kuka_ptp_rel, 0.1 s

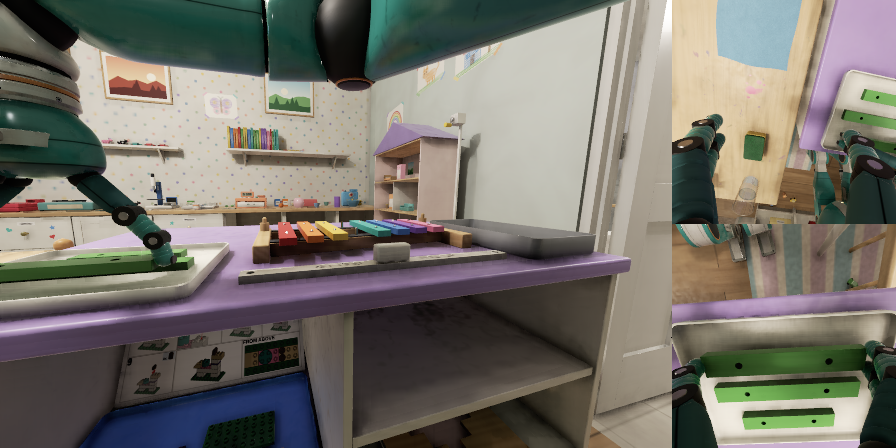R joints 132 21 -80 77 99 -88 3, 470 135 809, 0 0 -100, 15 99 0, 126, tips 0 -90 136, 12 89 137, -12 89 137. L joints 122 84 -65 82 -80 109 -61, 560 368 943, 0 0 -100, 0 -100 0, 126, tips 0 75 145, 12 -74 147, -12 -74 147. Torso joints 297. Camera 171 -35 880, 92 -38 -13, -38 -93 0

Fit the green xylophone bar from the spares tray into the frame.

R: PTP_REL {A1 0.09, A2 0.04, A3 0.09, A4 0.04, A5 0.06, A6 -0.11, A7 0.04}
